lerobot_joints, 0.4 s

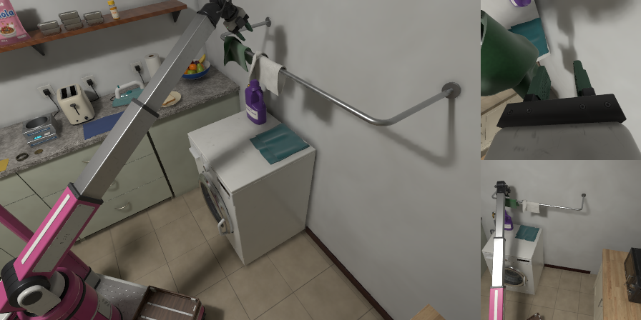R joints -60 121 384 401 -8 -88 -78, 582 1054 1459, 40 40 -82, 58 59 57, 42. Camera 915 -167 1860, -24 69 -68, 96 25 -9
{"j1.pos": -59.8, "j2.pos": 121.5, "j3.pos": 384.5, "j4.pos": 401.0, "j5.pos": -8.2, "j6.pos": -87.7, "j7.pos": -77.7, "grip.pos": 44}

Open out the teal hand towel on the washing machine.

{"j1.pos": -60.5, "j2.pos": 124.0, "j3.pos": 373.2, "j4.pos": 389.5, "j5.pos": -8.6, "j6.pos": -90.3, "j7.pos": -77.4, "grip.pos": 44}
